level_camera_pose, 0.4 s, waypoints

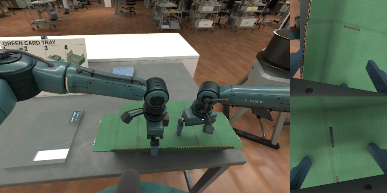R 200 470 317, 0 100 1, -99 0 -16, 110. L 28 421 261, 0 100 1, -3 -1 100, 110. Base. Head -6 41. Camera 485, 0 66 75, 100 0 0
R550618329500600501401500484110 L507605315500600501497499600110 B500500500 E500500

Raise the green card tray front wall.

R550620328500600500401500485110 L507605314500600501497499600110 E498503
